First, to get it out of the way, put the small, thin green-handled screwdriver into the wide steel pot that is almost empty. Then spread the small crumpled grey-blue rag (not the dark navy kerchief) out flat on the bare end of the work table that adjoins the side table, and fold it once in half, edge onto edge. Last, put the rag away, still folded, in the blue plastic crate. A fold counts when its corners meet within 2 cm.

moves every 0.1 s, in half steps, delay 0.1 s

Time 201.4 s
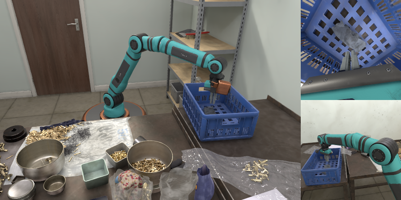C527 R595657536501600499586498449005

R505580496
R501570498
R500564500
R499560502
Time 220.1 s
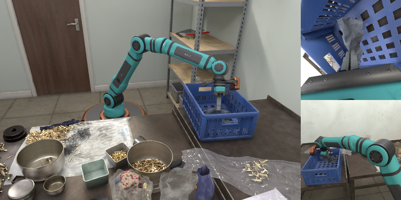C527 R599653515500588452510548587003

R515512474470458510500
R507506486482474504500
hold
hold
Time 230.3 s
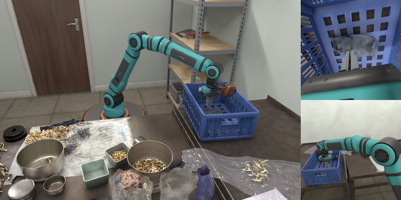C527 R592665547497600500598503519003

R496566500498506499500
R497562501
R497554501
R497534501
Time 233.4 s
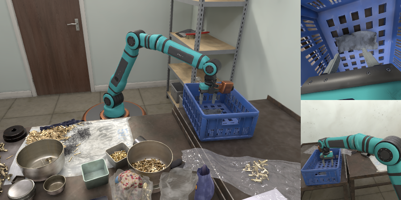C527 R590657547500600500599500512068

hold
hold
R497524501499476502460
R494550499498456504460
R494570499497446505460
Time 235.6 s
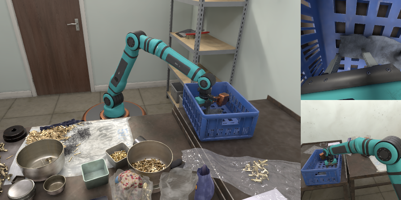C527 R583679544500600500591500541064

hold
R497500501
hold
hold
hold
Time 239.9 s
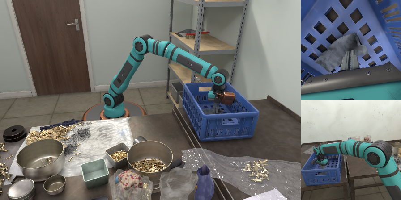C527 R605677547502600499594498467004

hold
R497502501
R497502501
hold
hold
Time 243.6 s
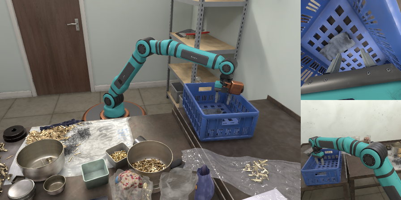C527 R611653544500600500593500463058

R523372472500564500500
R523386472500566500500
R522406475500560500500
R513438484500540500500
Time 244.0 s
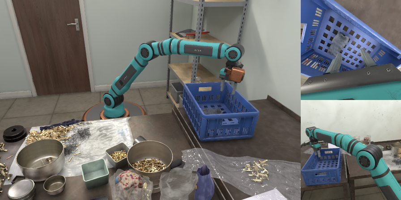C527 R615634539500600500576500435058

R506468492
hold
hold
R499496502
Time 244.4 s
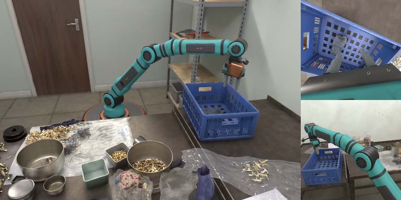C527 R616628537500600500567500425058

hold
R496506498500512500460
R495522488500532500460
R491542478500558500460
R490560468500580500500
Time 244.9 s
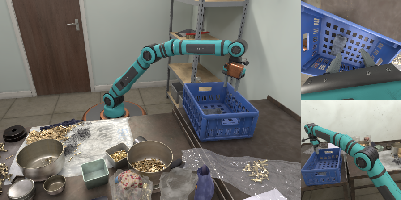C527 R616630536500600500559500420058

R487572460500594500460
R486578457500602500480
R486580457500606500500
R487582460500608500500
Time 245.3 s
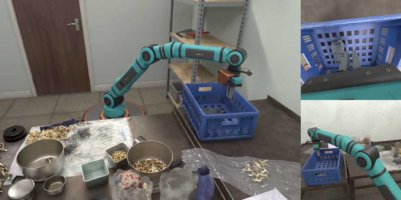C527 R615641531500600500519500402010

R487590464500590500500
R488606467500558500500
R490610472
R491602478
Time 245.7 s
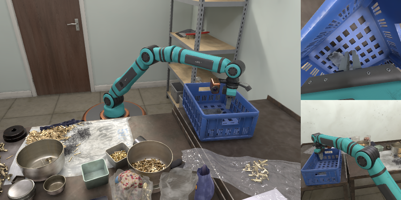C527 R613656524500600500467500406010

R494574486
R496542494
hold
hold
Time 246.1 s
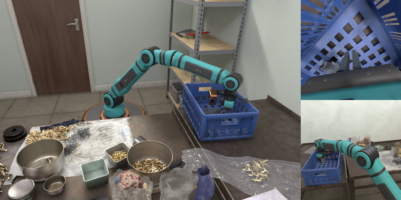C527 R612670521500600500464500407010

hold
hold
R491490518500478500497
R484484535500452500500
R479476554500422500500
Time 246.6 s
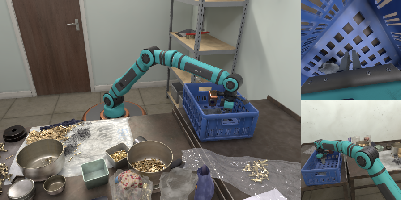C527 R612671522500600500469500405004

R474472568500404500500
R473472576500392500500
R471476579500386500500
R473482583498384499500
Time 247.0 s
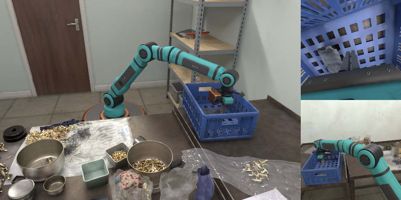C527 R609667531500600500513500401004

R475490588499384497500
R476498591497384496500
R477506589497388496500
R483518577497404496500
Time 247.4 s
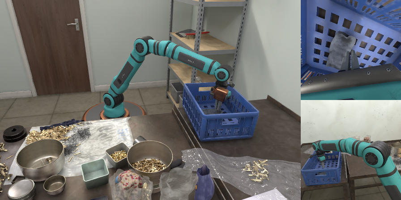C527 R605666546501600500577499436004

R488528559499426497500
R493542537499454497500
R495552522
R496556512
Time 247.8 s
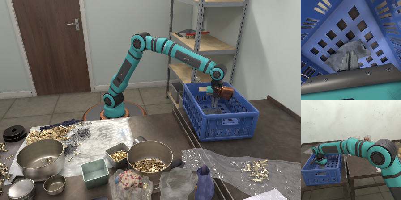C527 R603671556502600499596498472004

R497552505
R499534502
hold
hold
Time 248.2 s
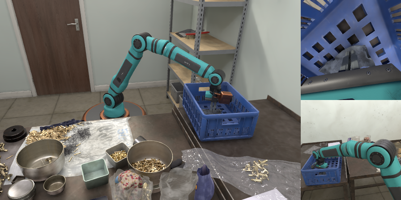C527 R603679557502600499596497473004

R497502501
R497502501500500500497
hold
R499502502500500500507
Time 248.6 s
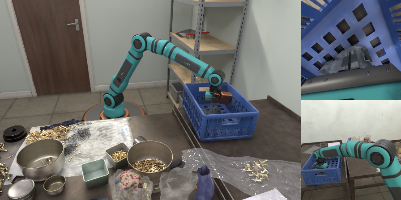C527 R603679557503600499596497473000

hold
hold
hold
R521502495501500503540
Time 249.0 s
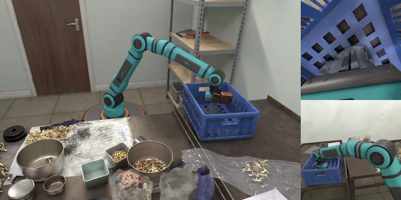C527 R603679557502600499596497473004

R541502490502500505540
R542504488502500505529
hold
R508502497
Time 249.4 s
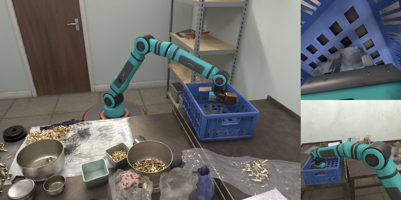C527 R608679555500600500596500473054

hold
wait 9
R499476502
R500450500500502500500
R499428493500510500500
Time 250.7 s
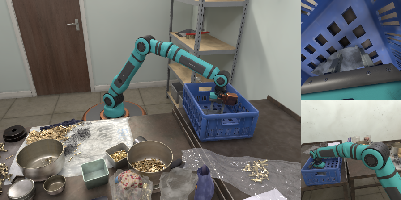C527 R609679555500600500596500473054

R498420486500524500500
R499428470500550500500
R501434458500572500500
R502444452500582500500
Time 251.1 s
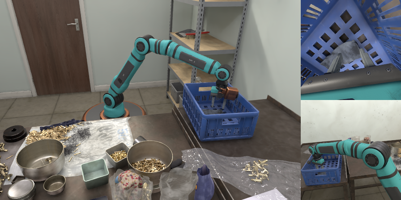C527 R609667552500600500591500458054

R502452456500574500500
R501466471500550500500
R500480487500526500500
R497492496
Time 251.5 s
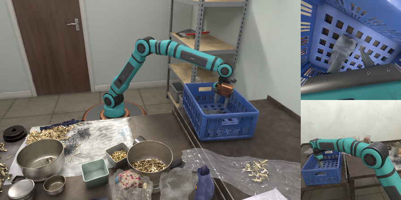C527 R610660545500600500568500427054

hold
hold
hold
R489510508498482499460
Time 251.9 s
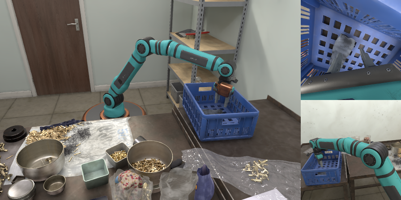C527 R610659545500600500567500425054

R482522513496462498460
R474536520497440496460
R473542522497432496479
R477548519499444497500
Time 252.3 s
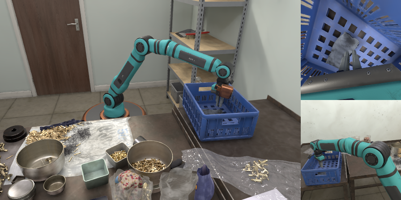C527 R607665547501600499584499446005

R481550515499464497500
R489554508
R494554504
R496550503
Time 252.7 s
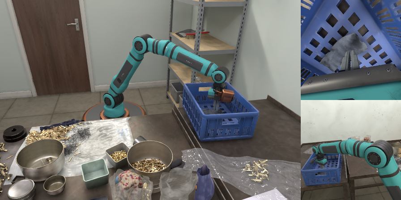C527 R605674549502600499591498460005

R499544502
R499528502
hold
R499502502500500500497
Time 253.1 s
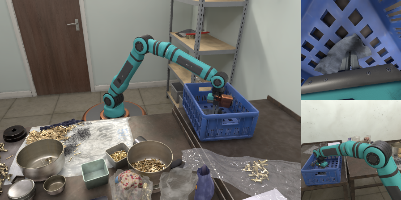C527 R605679549502600499591498459005

hold
R499502502500500500505
hold
hold
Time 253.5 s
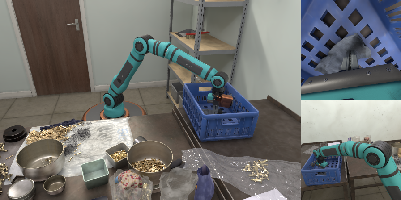C527 R605679549502600499591498460003

R497502501
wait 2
R517504493501500503540
R534504486502500505540
R537504485502500505531
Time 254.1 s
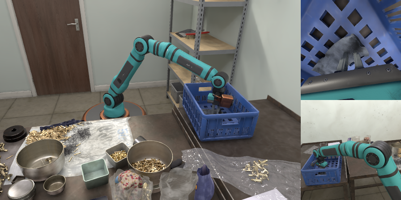C527 R607679548501600500591499460039

hold
hold
hold
hold
R494504504500500500490
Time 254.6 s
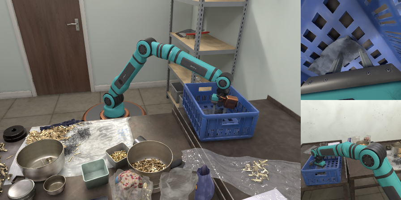C527 R610679547500600500591500460049

R491504504
hold
hold
R495504502
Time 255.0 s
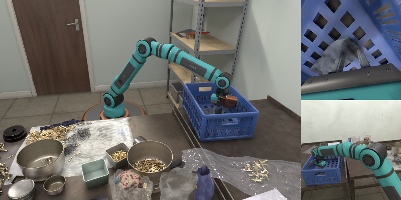C527 R609679547500600500591500460039

hold
hold
R496504503
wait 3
R497480501
R497458501
R497434501
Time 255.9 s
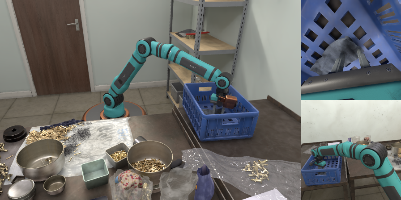C527 R609679547500600500591500460039

R497418501
R498402499
R501386494
R506370488500510500500
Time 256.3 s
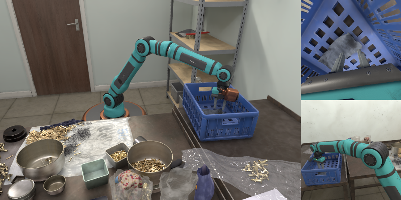C527 R609666547500600500591500460039

R513360480500522500500
R523360469500540500500
R531364462500554500500
R533380461500560500500
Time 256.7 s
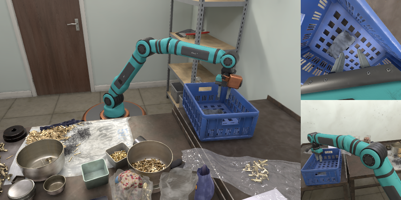C527 R612644543500600500585500448039

R529400465500554500500
R519434476500536500500
R508464488500520500500
hold
